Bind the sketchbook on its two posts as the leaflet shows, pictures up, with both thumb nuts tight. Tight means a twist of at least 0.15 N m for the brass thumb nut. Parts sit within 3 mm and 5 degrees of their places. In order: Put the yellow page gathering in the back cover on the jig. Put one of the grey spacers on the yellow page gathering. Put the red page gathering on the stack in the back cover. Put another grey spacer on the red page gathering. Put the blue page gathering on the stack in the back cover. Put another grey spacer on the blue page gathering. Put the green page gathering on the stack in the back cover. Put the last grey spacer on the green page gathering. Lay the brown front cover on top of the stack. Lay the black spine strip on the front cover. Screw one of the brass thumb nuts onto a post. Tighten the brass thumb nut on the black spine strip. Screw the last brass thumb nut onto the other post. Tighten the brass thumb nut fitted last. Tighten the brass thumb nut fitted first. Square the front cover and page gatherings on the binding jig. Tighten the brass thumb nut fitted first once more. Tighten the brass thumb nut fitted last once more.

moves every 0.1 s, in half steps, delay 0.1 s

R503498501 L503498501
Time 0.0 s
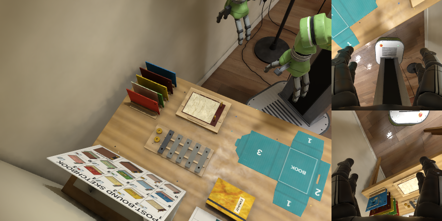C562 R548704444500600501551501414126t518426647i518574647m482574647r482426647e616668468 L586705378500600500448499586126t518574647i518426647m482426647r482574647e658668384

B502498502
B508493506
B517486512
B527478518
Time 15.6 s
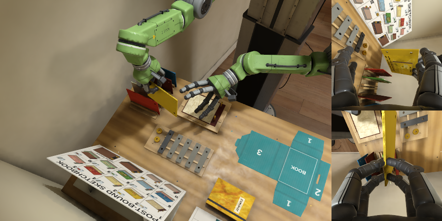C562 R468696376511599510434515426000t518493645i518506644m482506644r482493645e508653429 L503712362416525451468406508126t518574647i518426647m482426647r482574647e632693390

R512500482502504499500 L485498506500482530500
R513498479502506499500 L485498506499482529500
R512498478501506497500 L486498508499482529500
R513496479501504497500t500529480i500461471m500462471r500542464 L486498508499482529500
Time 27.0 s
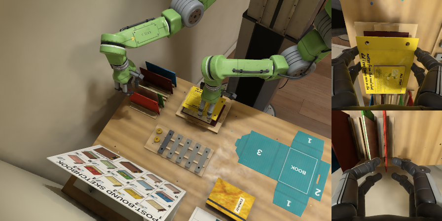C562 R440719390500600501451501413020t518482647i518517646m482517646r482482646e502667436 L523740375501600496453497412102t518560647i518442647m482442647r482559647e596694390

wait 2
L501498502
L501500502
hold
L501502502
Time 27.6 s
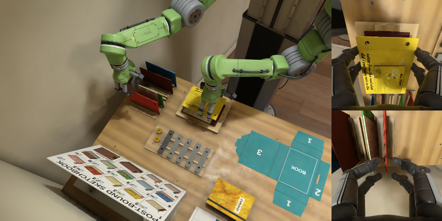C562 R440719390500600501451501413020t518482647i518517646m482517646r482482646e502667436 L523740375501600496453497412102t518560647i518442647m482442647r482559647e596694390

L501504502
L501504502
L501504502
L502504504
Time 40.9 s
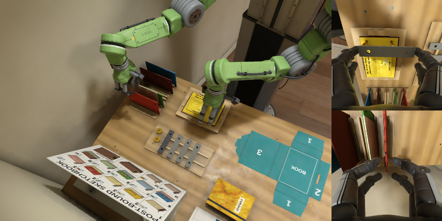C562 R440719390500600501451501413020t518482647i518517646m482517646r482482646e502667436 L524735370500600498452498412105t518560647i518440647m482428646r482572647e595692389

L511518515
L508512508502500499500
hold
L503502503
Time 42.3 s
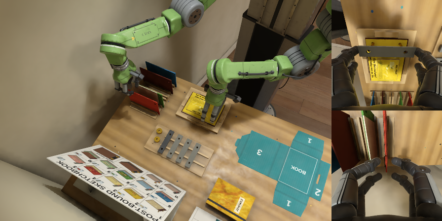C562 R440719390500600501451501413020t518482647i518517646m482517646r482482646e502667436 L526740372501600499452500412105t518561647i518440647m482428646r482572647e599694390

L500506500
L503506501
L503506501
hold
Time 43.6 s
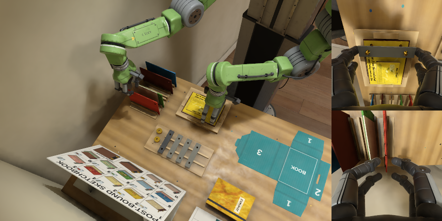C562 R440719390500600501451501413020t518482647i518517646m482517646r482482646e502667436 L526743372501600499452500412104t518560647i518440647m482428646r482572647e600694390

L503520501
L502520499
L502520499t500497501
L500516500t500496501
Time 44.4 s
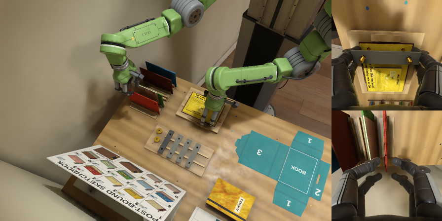C562 R440719390500600501451501413020t518482647i518517646m482517646r482482646e502667436 L526749372501600499452500412099t518557648i518442647m482428646r482572647e600695390

hold
Lt500499500i500502500
Lt500499500i500500501
Lt500501500i500499500m500499500r500501500
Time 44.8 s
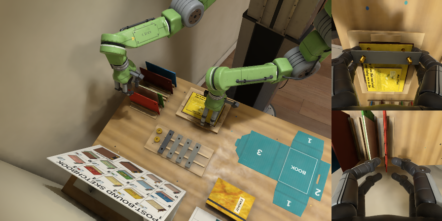C562 R440719390500600501451501413020t518482647i518517646m482517646r482482646e502667436 L526749372501600499452500412099t518557648i518442647m482428646r482572647e600695390

Lt500502500i500498500m500498500
Lt500503500i500498500r500501500
Lt500503500i500498500
Lt500511500i500488500
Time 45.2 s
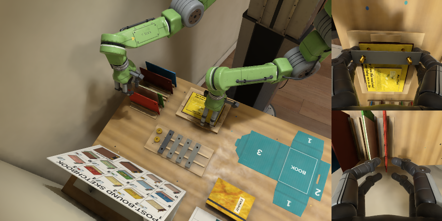C562 R440719390500600501451501413020t518482647i518517646m482517646r482482646e502667436 L526749372501600499452500412105t518560648i518438647m482426646r482573647e600695391

Lt500511500i500488500r500501500
Lt500509499
Lt500504499
Lt500502499
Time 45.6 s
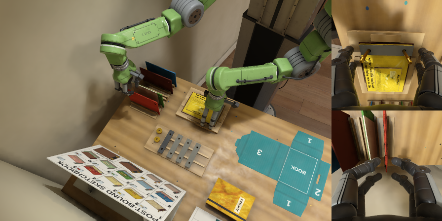C562 R440719390500600501451501413020t518482647i518517646m482517646r482482646e502667436 L526749372500600499452500412126t518572647i518426647m482426646r482574647e600695391

hold
Lt500501500
Lt500501500i500500499
hold
R503500501t500501500m500499500r500501500 L503496501
R503502501t500507497i500492497m500491497r500509497 L503490501
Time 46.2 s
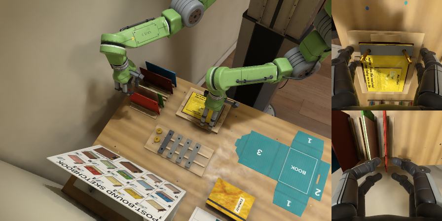C562 R440719390500600501451501413020t518482647i518517646m482517646r482482646e502667436 L526749372501600499452500412126t518574647i518427647m482426646r482574647e600695390

R503508501t500503500i500499500m500498500r500502500 L501482502
R503516501t500504499i500495499m500495499r500505499 L500474500
R501522502t500510496i500486494m500486494r500514494 L498466501
R501524502t500501500i500499500m500499500r500502500 L501462502
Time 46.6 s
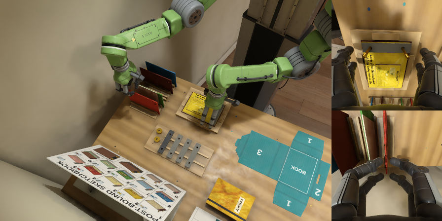C562 R440722390501600501451501413010t518487646i518513645m482512645r482487645e502668436 L526745372500600499452499412126t518574647i518426646m482426646r482574647e600695390

R501524502t500496502i500505503m500506503r500495503 L502464504
R503524501 L502464504
R503522501498498501500 L501464502
R503520503m500502500r500498500 L500468500
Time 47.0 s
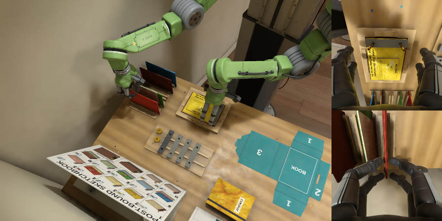C562 R440727390501600501451501413012t518486646i518514646m482514647r482486647e502670436 L526738373500600499452499412126t518574647i518426646m482426646r482574647e599694390

R505516502i500501500 L500474500
R503512503 L500480500
R503506501 L503488501
L503494501
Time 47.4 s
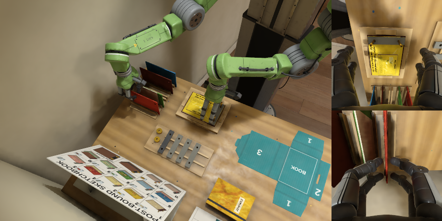C562 R440730390500600501451501413014t518485647i518515647m482515646r482485646e502672436 L526733372500600499452500412126t518574647i518426646m482426646r482574647e597692390

hold
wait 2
Rt500505500i500495500m500495500r500505500
hold
Rt500505500i500495500m500495500r500505500
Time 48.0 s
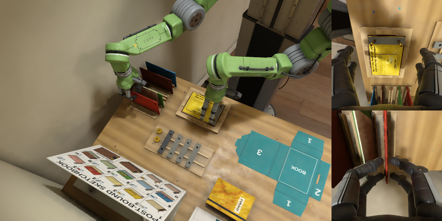C562 R440731390500600501451501413009t518488647i518513647m482513647r482487647e502672437 L526733372500600499452500412126t518574647i518426646m482426646r482574647e597692390

Rt500505500i500495500m500495500r500505500
Rt500501500i500499500m500495500r500505500
Rt500506497i500490496m500491496r500509496
Rt500519489i500472483m500473483r500526484
Rt500530480i500459469m500459469r500540469
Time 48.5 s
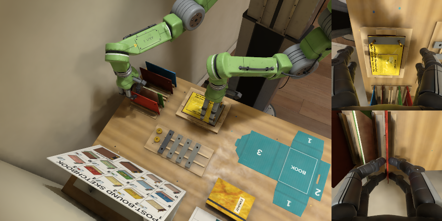C562 R440730390500600501451501413003t518491647i518510647m482510647r482491647e502672436 L526733372500600499452500412126t518574647i518426646m482426646r482574647e597692390

Rt500528481i500459467m500459467r500539470
R502500499i500458467m500458467r500539469
Rt500528481i500458466m500458466r500540468
Ri500457466
hold
R502498499 L500496500499500503500
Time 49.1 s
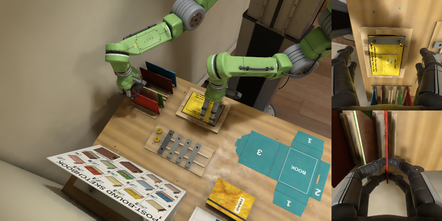C562 R440730390500600501451501413000t518495645i518508646m482508646r482494645e502672436 L526733372500600499452500412126t518574647i518426646m482426646r482574647e597692390

R502494499 L498492501495500504500
R500488500 L498484501489502509500
R500478500 L496476500480504515500
R500472500 L496470500475504519500
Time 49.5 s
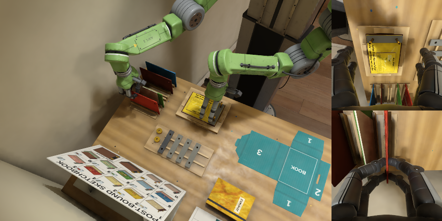C562 R440730390501600501451502413000t518495645i518508646m482508646r482494645e502672436 L525730372496600494451493413126t518574647i518426646m482426646r482574647e598692390

R503470501 L494466502474504520500
R503466503i500457465m500457465 L494464502472504520500
R502458504 L494464502472506522500
R503452501i500458466m500460467e500474500 L492468501472506522500e522504500
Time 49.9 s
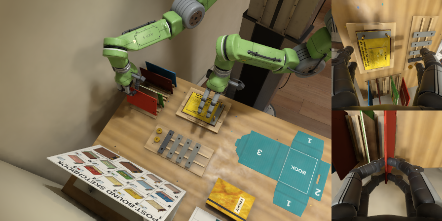C562 R440723390500600501451501413000t519493645i518507645m482506645r482493645e502670436 L523723372482595475451469418126t518574647i518426646m482426646r482574647e604693391

R504448498i500459467m500461468r500541467 L487478499472504522500
R505446496 L482486499472504522500
R505446496 L480492498474506522500
R506448498 L480492498474506522500
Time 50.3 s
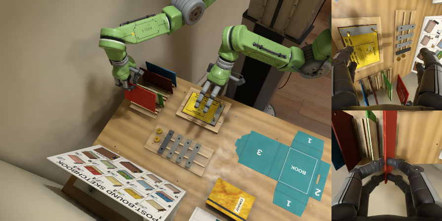C562 R441713390500600500451500413000t519493645i518506645m482506645r482493645e502665436 L519719371467585459455447428126t518574647i518426646m482426646r482574647e610694391

R504450500 L481492495472504522500
R504450500 L481492495472504522500
R506452500502502499500 L481492495472506522500
R518462490504504498500 L481492495472506522500
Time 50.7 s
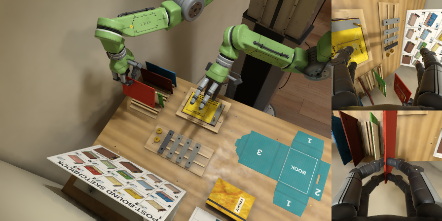C562 R441703390500600500451500413000t519493645i518506645m482506644r482493645e502660436 L514717369454570445462429441126t518574647i518426646m482426646r482574647e615695389

R532476478505508496500 L481494495472504522500
R543488469507512495500 L479494496472504522500
R546492466507512495500 L479494496472506520500
R546494466507512495500t500530479i500460468m500461469r500541466 L479494496472506522500
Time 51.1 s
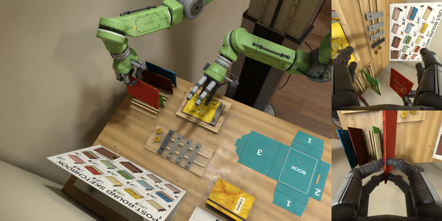C562 R448699385503600504446505416000t519493646i518506645m482506644r482493645e502656433 L509715368443550435472414458126t518574647i518426646m482426646r482574647e617695387

R547494467507512495500 L480494498472506522500
R547494467507512495500 L480492498472506522500
R546494466506512493500 L479492496472504522500
R546496466506512493500 L478494494472504522500
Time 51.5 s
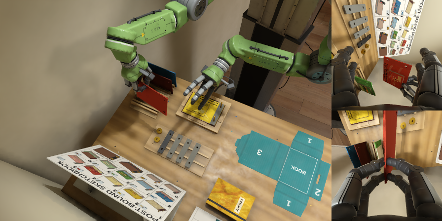C562 R457698378506599509439511421000t519493645i518506645m482505644r482493645e504654429 L504713367434527430485404477126t518574647i518426646m482426646r482574647e618696386

R546494466506512493500 L477496492472506520500
R547494467504512494500 L479496491472506520500
R545492468505512496500 L482494492474506522500
R539494475505510496500 L485496495479504517500
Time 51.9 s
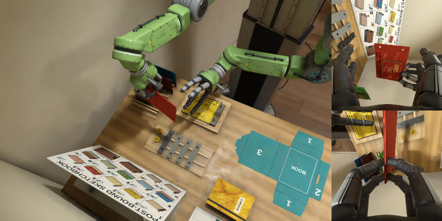C562 R466697371511599512433517427000t519493645i518506645m482505644r482493645e505652425 L499712365430503429499400496126t518574647i518426646m482426646r482574647e616697387

R529494481503508497500 L488496498484504513500
R518496490 L494498500490502506500
Ri500460469m500462470 L499500503
R503498501
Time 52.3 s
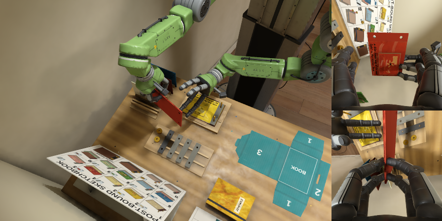C562 R471696368514598514430519431000t519493645i518506645m482505644r482493645e506650422 L496711364429491431506400506126t518574647i518426646m482426646r482574647e614697388

L501498502
hold
hold
L498498496501500502500t500498500i500502500m500502500r500498500
L492496490t500496501i500507502m500507502r500493502
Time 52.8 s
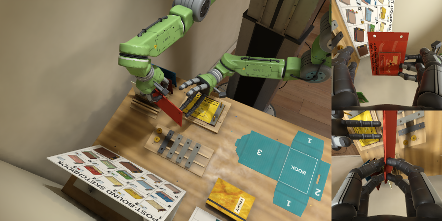C562 R471696368514598514430519431000t519493645i518506645m482505644r482493645e506650422 L496711364429491431506400506126t518574647i518426646m482426646r482574647e613697388

L484494483t500499500i500501500m500502500r500499500
L479494476
L476494473m500498499r500502499
L473496472i500499500
